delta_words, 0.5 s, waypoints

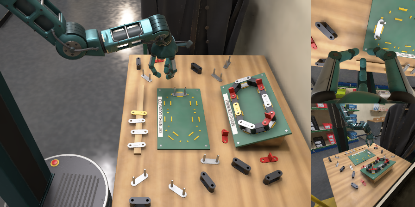R 38 669 841, 2 100 -1, -34 -1 -94, 24, tips 0 -21 152, 18 10 152, -18 10 153. Base. Camera 752, 0 70 71, 100 -1 0

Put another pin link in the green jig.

R left 47 away 46 ccw 34 tipleft 1 close 1t500499500i501500500m500500500
